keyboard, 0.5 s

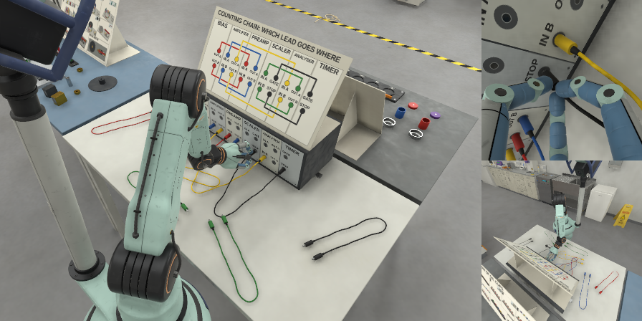R 26 864 852, 61 58 54, -44 82 -38, 7, tips 0 -20 147, 7 -3 140, -7 -2 140. Base. Camera 925, 0 72 69, 100 0 0

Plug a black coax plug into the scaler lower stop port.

> d10 r2 w11 z6
